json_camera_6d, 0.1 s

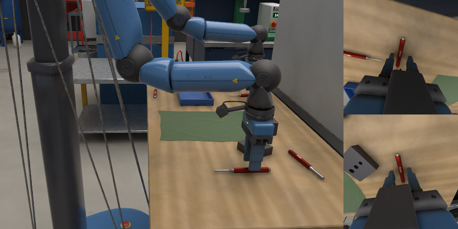R 204 118 842, -3 92 39, 7 39 -92, 36. L 331 -105 1384, -3 92 38, 11 38 -92, 36. Base. Camera 460, 2 -92 -38
{"right": {"position": [0.204, 0.118, 0.842], "rotation": [0.997, -0.001, 0.073, 0.068, 0.390, -0.918], "gripper": 0.036}, "left": {"position": [0.331, -0.105, 1.384], "rotation": [0.994, -0.014, 0.108, 0.106, 0.384, -0.917], "gripper": 0.036}, "base": [0.000, 0.000, 0.000]}

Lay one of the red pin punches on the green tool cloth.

{"right": {"position": [0.205, 0.132, 0.848], "rotation": [0.997, -0.003, 0.072, 0.068, 0.389, -0.919], "gripper": 0.036}, "left": {"position": [0.331, -0.091, 1.390], "rotation": [0.994, -0.017, 0.107, 0.106, 0.383, -0.918], "gripper": 0.036}, "base": [0.000, 0.000, 0.000]}
